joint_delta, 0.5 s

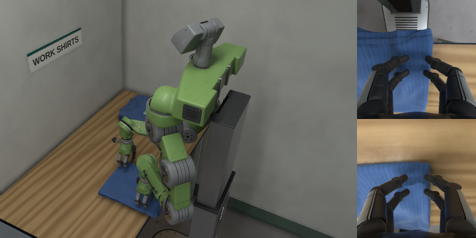R joints -21 -21 41 76 140 118 -108, 395 -77 857, 0 0 -100, -2 -100 0, 33, tips 19 -25 146, 18 24 147, -18 24 147, -18 -24 147. L joints -40 -53 28 115 146 109 94, 182 110 856, 0 -1 -100, 2 100 -1, 32, tips 18 25 147, 18 -23 147, -18 -23 147, -18 23 147. Torso joints 829. Base. Camera -308 1130 2195, 27 -76 -59, -91 -40 9

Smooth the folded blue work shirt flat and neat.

R506491510524478539609559t500471500i500530500m500530500r500470500 L558504545486475546282559t500529500i500470500m500470500r500530500 B500500500
